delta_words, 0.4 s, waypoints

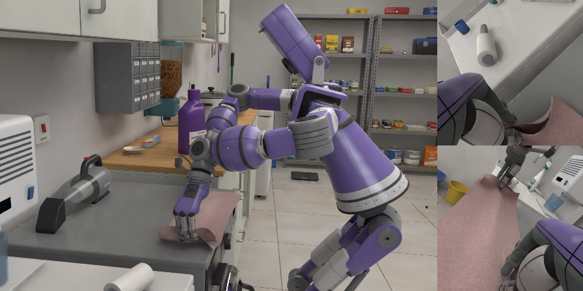R -49 483 1435, -9 97 -23, -35 -24 -90, 6, tips 13 36 125, 21 57 125, 4 57 125, -12 58 122. L -75 467 1069, 3 100 8, 36 -8 93, 0, tips 16 -40 124, 22 -52 126, 3 -47 126, -12 -47 122. Camera 502, 0 21 98, 100 -2 0

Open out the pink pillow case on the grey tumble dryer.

R right 1 down 3 tipaway 0 open 4t502496500i500500501m500500500r500500500 L left 1 down 2 near 6 tipaway 0 open 6t499510499i499488499m501484500r500484500
